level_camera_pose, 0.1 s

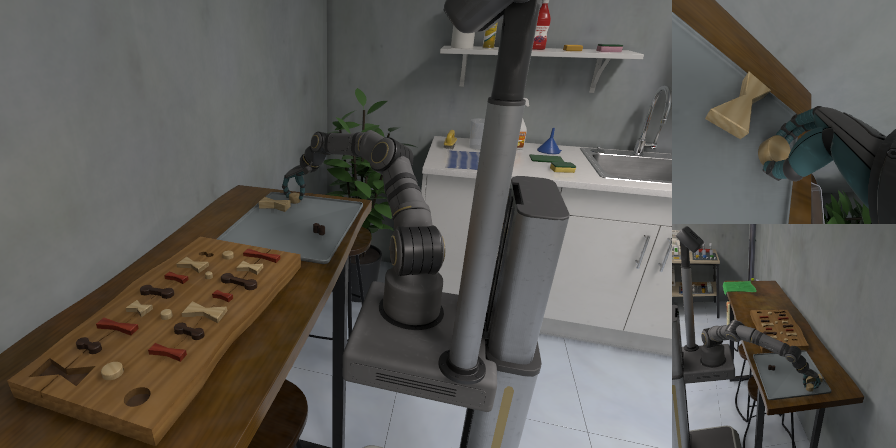R -134 553 1370, 0 100 0, -86 0 51, 34, tips 13 16 104, 20 63 105, 6 63 105. Base. Camera 580, 0 43 90, 100 -1 0
R467638592500600500414500551034t500500500i500500500m500500500 B500500500

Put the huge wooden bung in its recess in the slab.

R467638592500600500414500551017t501515497i499493499m500493498
